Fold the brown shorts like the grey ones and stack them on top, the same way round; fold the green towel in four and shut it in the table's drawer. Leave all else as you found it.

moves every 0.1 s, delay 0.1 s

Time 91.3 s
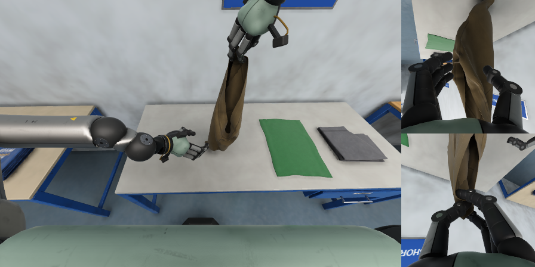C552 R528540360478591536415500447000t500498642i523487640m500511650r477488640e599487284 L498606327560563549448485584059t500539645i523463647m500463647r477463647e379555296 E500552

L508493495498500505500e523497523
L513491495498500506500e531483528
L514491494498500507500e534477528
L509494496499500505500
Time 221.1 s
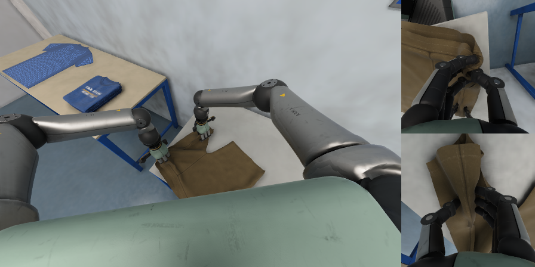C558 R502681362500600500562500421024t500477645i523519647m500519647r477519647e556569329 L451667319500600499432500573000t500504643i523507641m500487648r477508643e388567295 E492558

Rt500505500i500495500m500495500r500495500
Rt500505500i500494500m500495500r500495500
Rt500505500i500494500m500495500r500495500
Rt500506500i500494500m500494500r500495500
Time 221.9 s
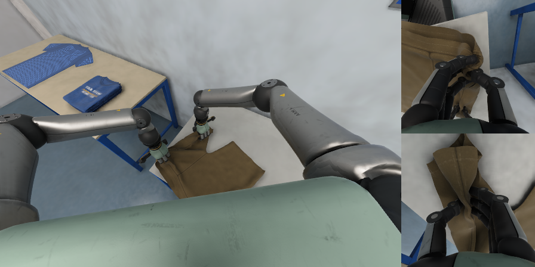C558 R502681362500600500562500421007t500485646i523508647m500510647r477508647e556569329 L451667319500600499432500573000t500504643i523507641m500487648r477508643e388567295 E492558

Rt500502499i500494499m500493499r500495500
Ri500494499m500494499r500495500
Rt500511495i500494497m500492496r500495497
Rt500523489i500489495m500487494r500490495
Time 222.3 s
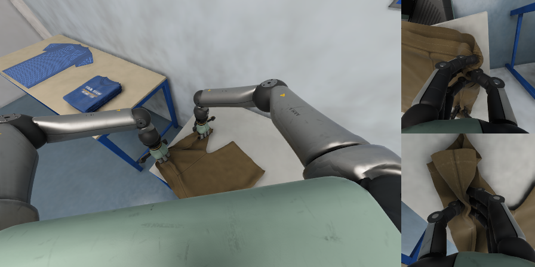C558 R502681362500600500562500421005t500485646i523504647m500508648r477503647e556569329 L451667319500600499432500573000t500504643i523507641m500487648r477508643e388567295 E492558

R500498499t500533482i500485492m500482491r500486492
R499495498t500531482i500486492m500481490r500487493
R499491498t500528483
R500488499
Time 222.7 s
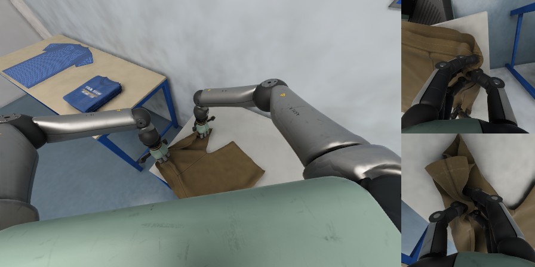C558 R502679361500600500562500421001t500492644i523496643m500511649r477496643e557568330 L451667319500600499432500573000t500504643i523507641m500487648r477508643e388567295 E492558

R500486499i500494497m500477490
R500486499
R501485499500501500500r500495497
R502484500
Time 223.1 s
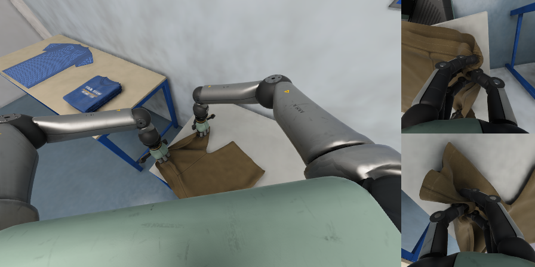C558 R501674361500600500562500421001t500493643i523494642m500512649r477493642e558564330 L451667319500600499432500573000t500504643i523507641m500487648r477508643e388567295 E492558

R502484501
R503485501i500495497
R503485502
R503486503
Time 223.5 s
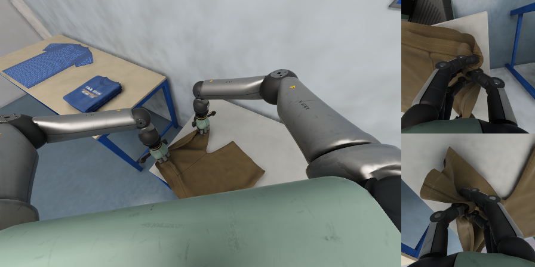C558 R502668362500600500561500421001t500493643i523493642m500512649r477493642e561561331 L451667319500600499432500573000t500504643i523507641m500487648r477508643e388567295 E492558

R503489502
R503490501
R503493501501500499500
R502496500
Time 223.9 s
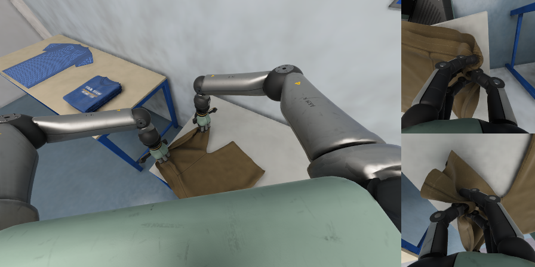C558 R503663363500600500561500421001t500493643i523493642m500512649r477493642e562559331 L451667319500600499432500573000t500504643i523507641m500487648r477508643e388567295 E492558

hold
hold
hold
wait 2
R502496498 L503497497
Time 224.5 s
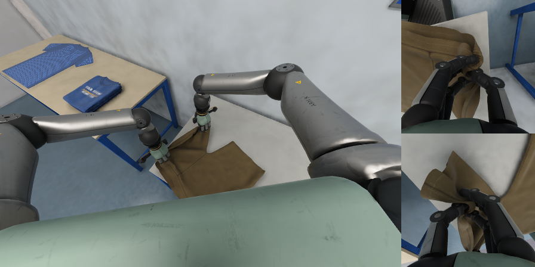C558 R503663363501600500561500421001t500493643i523493642m500512649r477493642e561558332 L451667319500600499432500573000t500504643i523507641m500487648r477508643e388567295 E492558

R504493496 L505495495e503493505
R506490495500500501500 L506493494e504491506
R507489494 L506492494e504490506
R507488494 L507492492e504490506
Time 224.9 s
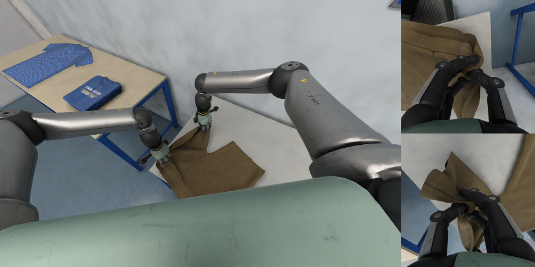C558 R505659362500600500561500421001t500493643i523493642m500512649r477493642e565556332 L453664317500600500432500573000t500504643i523507641m500487648r477508643e390563297 E492558

R506487493 L508491492e506490507
R507486493 L509490491e507488508
R507486493 L509490491e506489507
R508485493 L509490491
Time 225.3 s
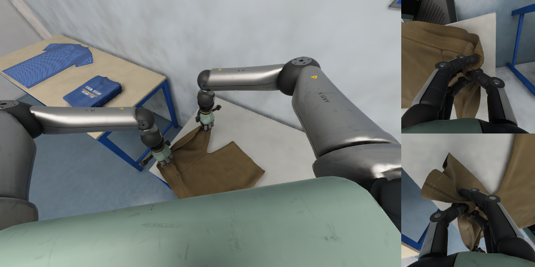C558 R508654359500600500561500421001t500493643i523493642m500512649r477493642e570553332 L457660314500600500432500573000t500504643i523507641m500487648r477508643e392558299 E492558

R507485492 L509491491e506492506
R507486492e507486500 L509491492e509488508
R507487493m500476489e505481500 L508491492e508488507
R507488494e504483500 L507491492
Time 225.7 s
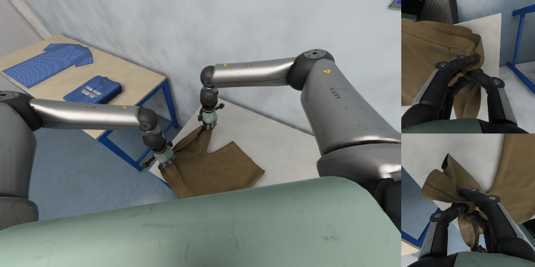C558 R511648356500600500561500421001t500493643i523493642m500512649r477493642e574547331 L460657311500600500432500573000t500504643i523507641m500487648r477508643e395554302 E492558

R505489494e504487500 L506492492
R504490495e504488500 L506493494
R504492496e504490500 L505495495
R502495497e501494500 L503497497
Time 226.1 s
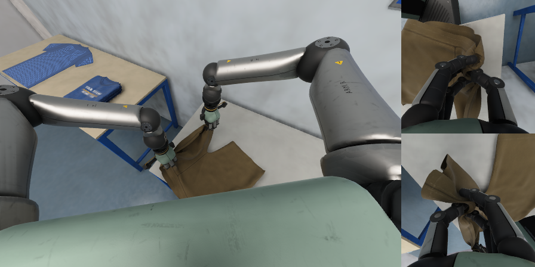C558 R513644354500600500562500421001t500493643i523493642m500512649r477493642e576542331 L462654308500600500432500573000t500504643i523507641m500487648r477508643e396553303 E492558

hold
hold
hold
hold
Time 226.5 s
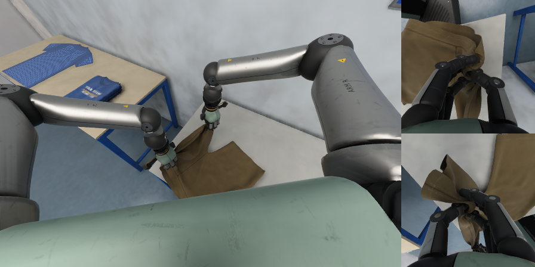C558 R513644354500600500561500421001t500493643i523493642m500512649r477493642e576541331 L463654308500600500432500573000t500504643i523507641m500487648r477508643e397553304 E492558

hold
L500499498
hold
L500499498
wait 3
Ri500512504r500512504
Ri500508500r500508500
Ri500510502r500511502
